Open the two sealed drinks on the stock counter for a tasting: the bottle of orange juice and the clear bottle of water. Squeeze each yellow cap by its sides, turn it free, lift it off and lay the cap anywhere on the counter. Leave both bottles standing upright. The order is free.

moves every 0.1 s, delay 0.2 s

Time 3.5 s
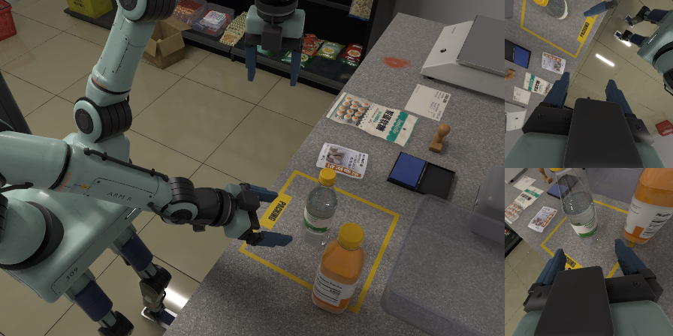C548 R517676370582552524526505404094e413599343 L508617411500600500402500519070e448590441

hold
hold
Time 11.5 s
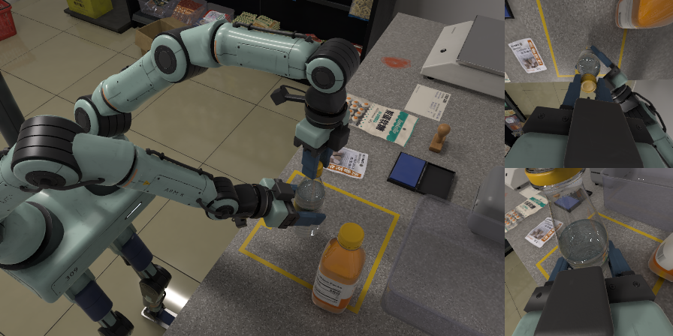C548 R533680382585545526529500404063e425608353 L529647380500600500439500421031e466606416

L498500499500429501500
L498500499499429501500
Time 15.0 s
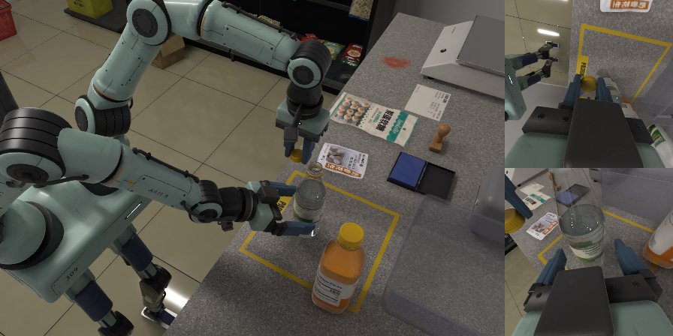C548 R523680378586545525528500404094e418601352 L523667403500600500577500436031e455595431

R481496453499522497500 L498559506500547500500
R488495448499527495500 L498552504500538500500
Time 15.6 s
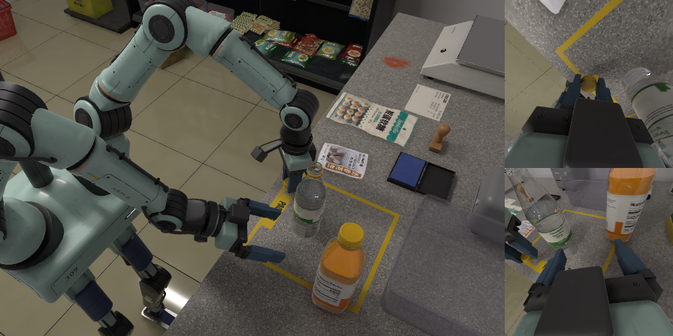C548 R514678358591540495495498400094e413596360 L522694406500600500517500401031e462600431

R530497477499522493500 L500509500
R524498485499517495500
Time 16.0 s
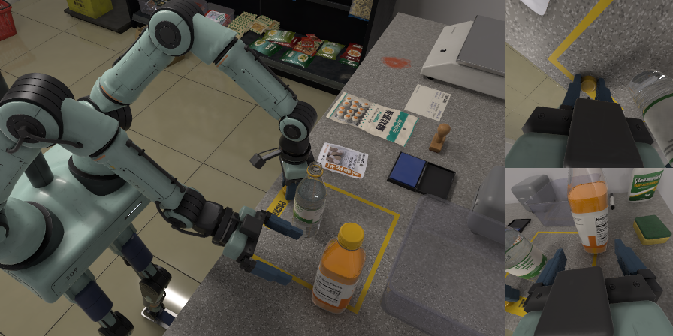C548 R521677348590533471470499405094e419601369 L522698406499600500514500401031e463601430

R503500499500502499500
hold
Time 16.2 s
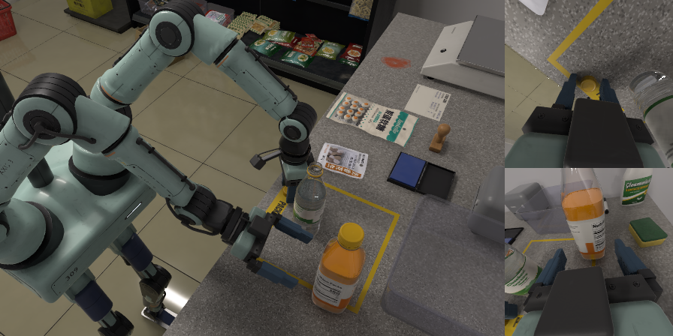C548 R524677346588531464462499407094e421604374 L522699406500600500514500401055e463601430

hold
hold
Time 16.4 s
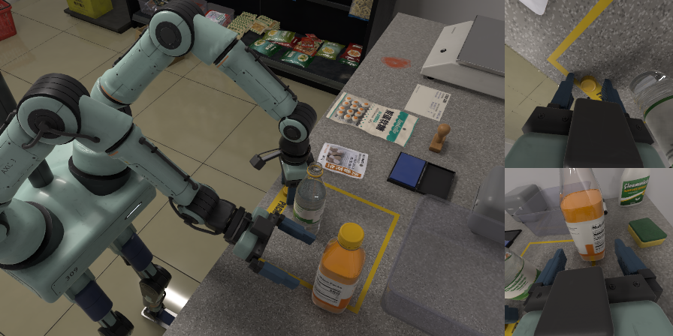C548 R525677346588531463462499408094e421605374 L522699406500600500514500401055e463601430

hold
hold
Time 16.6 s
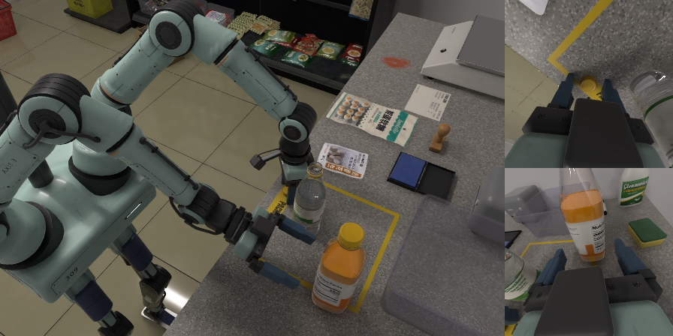C548 R525677346588531463461499408094e421605374 L522699406499600500514500401055e463601430

R507500497 L500494500
R515500493 L500487500500501500504
R528500487 L500473500500504500500
R537500483 L500461500499510500500
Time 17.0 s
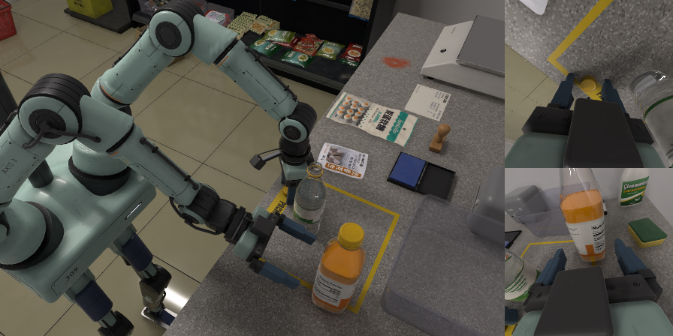C548 R525677346588531463461499408094e422605374 L522699406499600500514500401055e463601430

R541501482 L500449500499522500500
R539500483 L500441500500533500500
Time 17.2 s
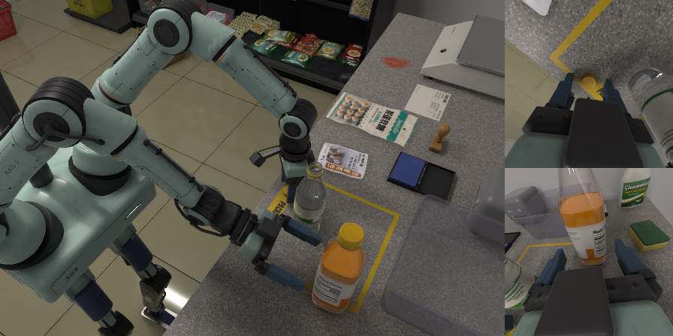C548 R529676344588531463461499408094e423607374 L522695406499600500513500401059e462600431

R531500487 L500436500500544500500
R521500491500499500476 L500434500500550500505
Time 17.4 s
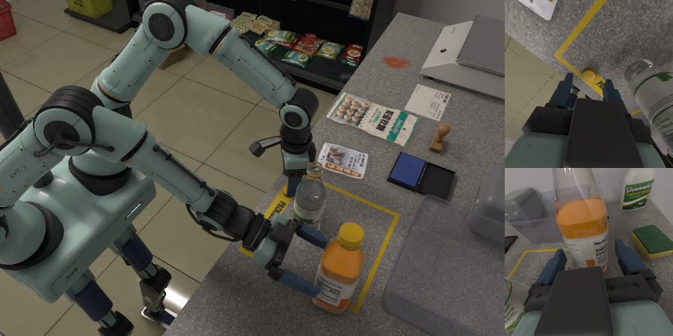C548 R535677341588531463461499408094e427610372 L522688406500600500504500400059e460598433

R512500495 L500433501500553500500
L500433501500555500503
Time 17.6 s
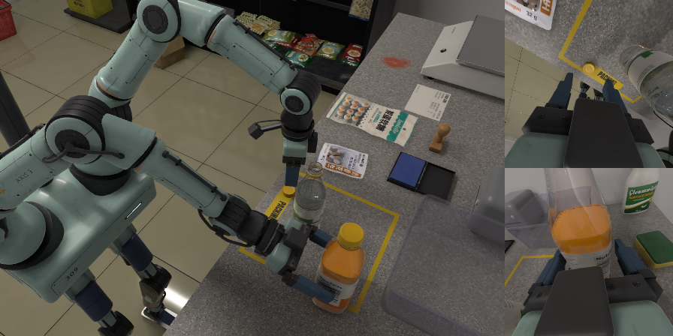C548 R542677339588531463461499408094e431615371 L522675406500600500476500403064e456595436

L499433501500555500500
L500433500500555500503
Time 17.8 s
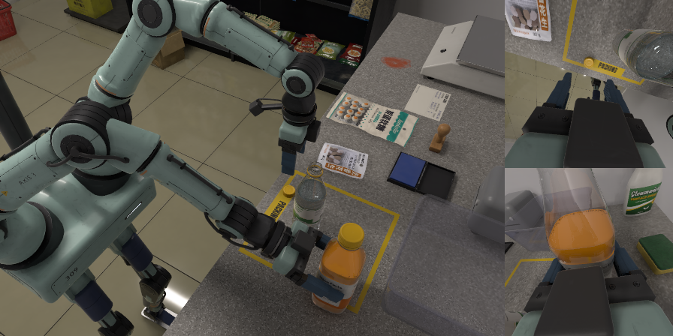C548 R543677338588531463461499408077e431616371 L522667406500600500455500411064e455594437

R501500499501500500492 L500435500500554499500
R501500500 L500440500500550500500
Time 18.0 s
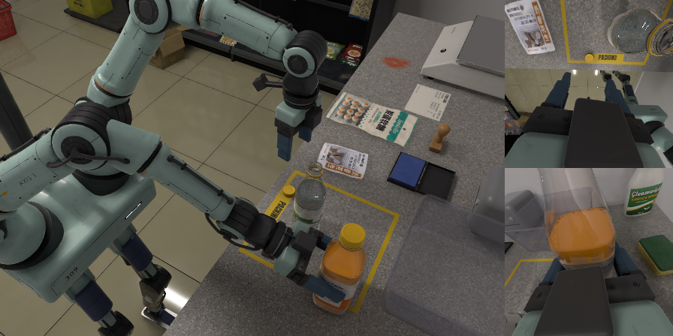C548 R544677338588531463462499408077e431616371 L522657406500600500430500428067e454594438

L499452500500541500500
L499465500500530500500
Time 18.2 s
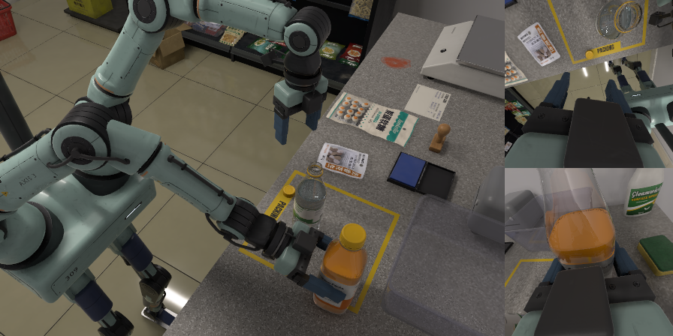C548 R544677338588531464462499408077e431616370 L522643406500600499409500458070e454594437

R501500500500500499500 L500480500500518500500
hold
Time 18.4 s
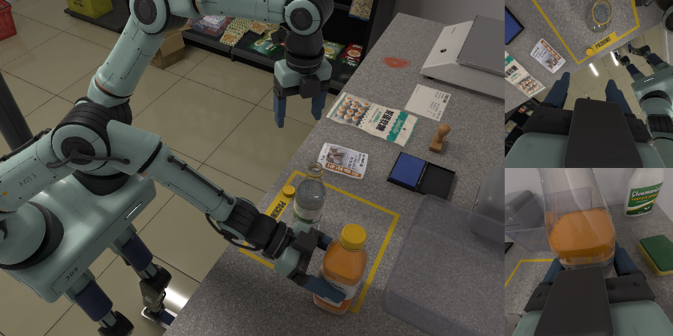C548 R544677338588531464462500408077e431616371 L522637406500600499403500476070e455594437

hold
hold
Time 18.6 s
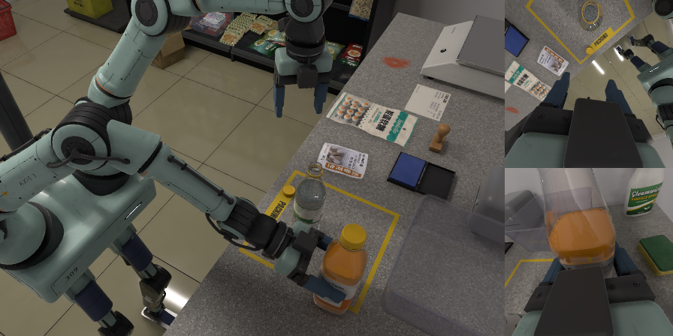C548 R544677338588531463462500408077e431616371 L522632407500600499401500488070e456595436

hold
L500500500
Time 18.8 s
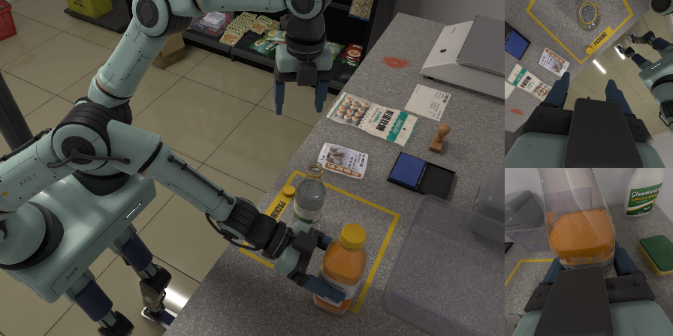C548 R544677338588531463462499408077e431616371 L522632406500600499400500491070e456595435

L500500499501501500500
R499497500 L498500494501506500500
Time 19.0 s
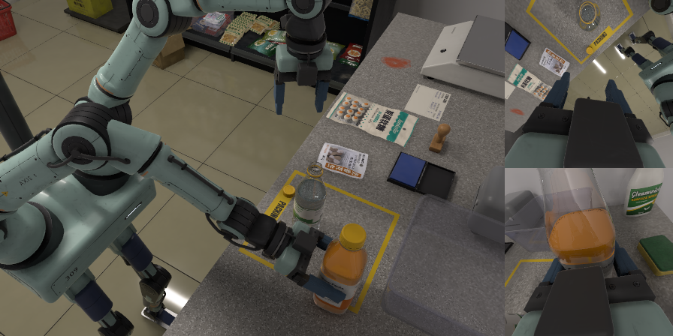C548 R544677338588531463462499408077e431616371 L522632406500600499400500491070e456595435

R497493501 L495501486500514500500
R489490504 L491502472500527500500
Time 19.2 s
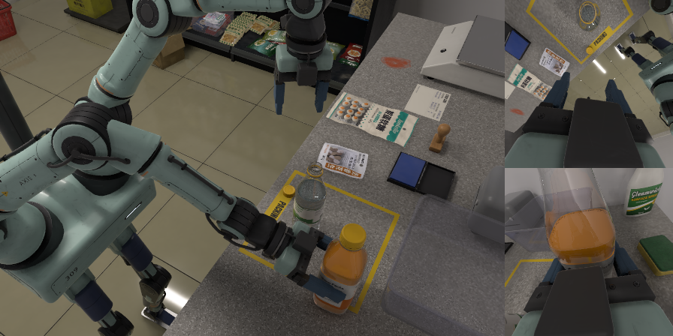C548 R544677338588531463462499408077e432616371 L522632406500600499400500491070e456595435

R478486509 L486502460500540500500
R466487514 L482502450500550500500
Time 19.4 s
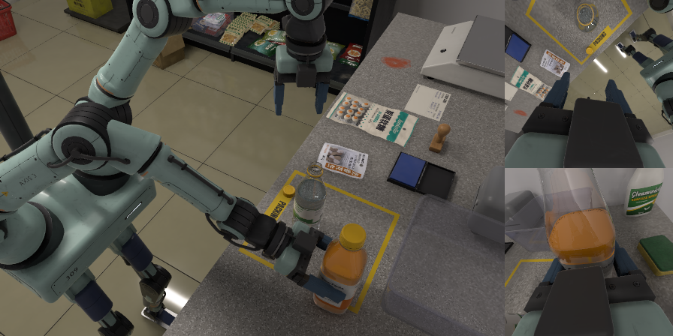C548 R544677338588531463462500408077e431616370 L521632405500600500400500497070e456595435

R456490518 L480503444500557500500
R450494520 L479503441500560500500
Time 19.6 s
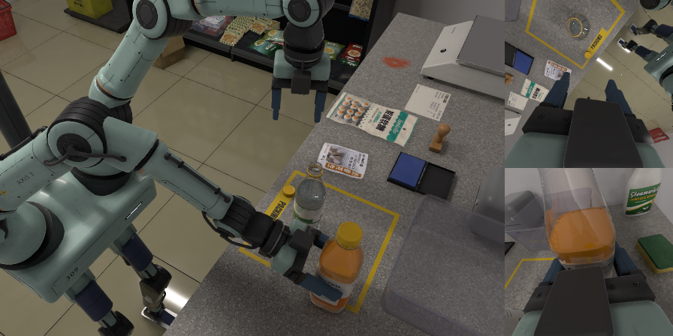C548 R540674339588531464462500408077e427611371 L519632397500600500403500522070e456595432

R447496522501501500500e470472511 L478504440500561500500
R447498522e471475512 L478504439500561500500
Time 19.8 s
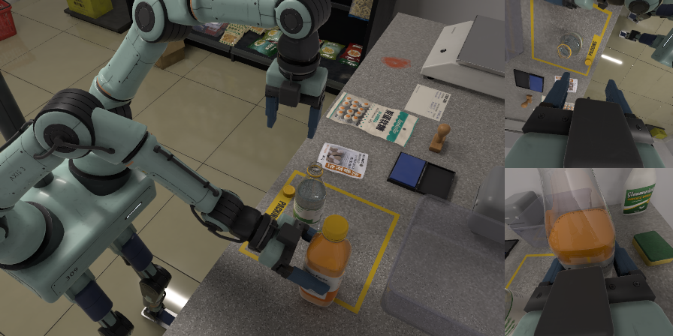C548 R533674342588531464462500408077e423606372 L516633388500600500414500552070e457596428

R449500520e473478511 L478504439500561500500
R456502517500500499500 L479503441500560500500
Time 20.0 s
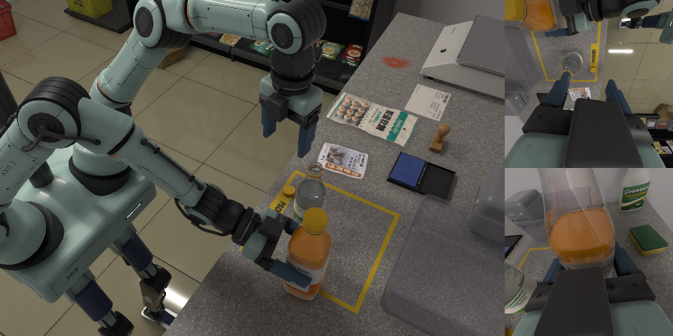C548 R526673344588531464462500408077e421604373 L514633381500600500430500571070e458597426

R465504513 L481503445500556500500
R477506509 L484503454500546500500
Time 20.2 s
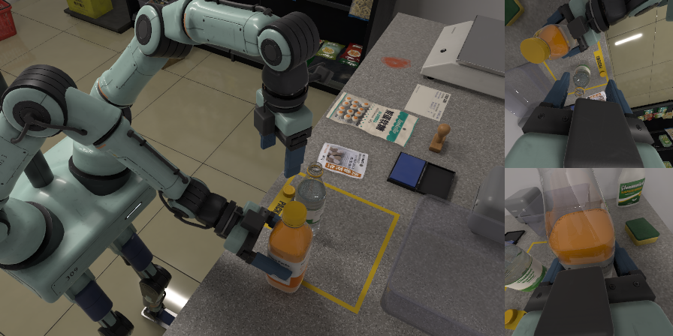C548 R516673349587532463461501408077e414598375 L509634369500600500465499594070e459600417

R487506506 L487503466500535500500
R494505503 L492502480500521500500
